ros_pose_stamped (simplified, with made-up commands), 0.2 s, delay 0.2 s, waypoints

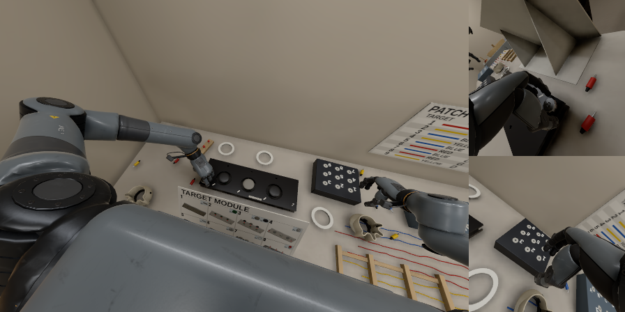R 451 -399 177, 0 1 -100, 100 2 0, 52, tips 17 12 124, 27 81 124, 6 81 125, -13 40 67. L 376 251 57, -1 0 -100, 48 88 0, 30, tips 17 -15 124, 26 -78 125, 6 -44 75, -13 -40 66. Base. Head 17 57. Camera 117 20 753, 52 16 -84, 29 -96 0
right_pose: {position: {x: 0.4510, y: -0.3991, z: 0.1766}, orientation: {x: -0.699, y: -0.716, z: -0.002, w: 0.002}}
right_gripper: {position: 0.0520}
right_thumb: {thumb_x: 0.0171, thumb_y: 0.0125, thumb_z: 0.1237}
right_index: {index_x: 0.0267, index_y: 0.0809, index_z: 0.1244}
right_middle: {middle_x: 0.0056, middle_y: 0.0812, middle_z: 0.1246}
right_ring: {ring_x: -0.0131, ring_y: 0.0403, ring_z: 0.0672}
left_pose: {position: {x: 0.3756, y: 0.2508, z: 0.0565}, orientation: {x: -0.246, y: -0.969, z: 0.001, w: 0.003}}
left_gripper: {position: 0.0296}
left_thumb: {thumb_x: 0.0169, thumb_y: -0.0148, thumb_z: 0.1236}
left_index: {index_x: 0.0264, index_y: -0.0781, index_z: 0.1248}
left_middle: {middle_x: 0.0056, middle_y: -0.0437, middle_z: 0.0748}
left_ring: {ring_x: -0.0131, ring_y: -0.0401, ring_z: 0.0665}
base: {forward: 0.0000, left: 0.0000, turn_left: 0.000}
head: {pan: 0.299, tilt: 1.000}

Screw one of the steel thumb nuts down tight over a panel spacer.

right_pose: {position: {x: 0.4512, y: -0.3989, z: 0.1773}, orientation: {x: -0.699, y: -0.716, z: -0.002, w: 0.002}}
right_gripper: {position: 0.0515}
right_thumb: {thumb_x: 0.0172, thumb_y: 0.0126, thumb_z: 0.1237}
right_index: {index_x: 0.0266, index_y: 0.0806, index_z: 0.1241}
right_middle: {middle_x: 0.0056, middle_y: 0.0813, middle_z: 0.1246}
right_ring: {ring_x: -0.0131, ring_y: 0.0403, ring_z: 0.0675}
left_pose: {position: {x: 0.3758, y: 0.2505, z: 0.0564}, orientation: {x: -0.208, y: -0.978, z: 0.004, w: -0.001}}
left_thumb: {thumb_x: 0.0169, thumb_y: -0.0151, thumb_z: 0.1236}
left_index: {index_x: 0.0264, index_y: -0.0771, index_z: 0.1248}
left_middle: {middle_x: 0.0056, middle_y: -0.0433, middle_z: 0.0745}
left_ring: {ring_x: -0.0131, ring_y: -0.0400, ring_z: 0.0664}
base: {forward: 0.0001, left: 0.0000, turn_left: 0.001}
head: {pan: 0.289, tilt: 0.997}
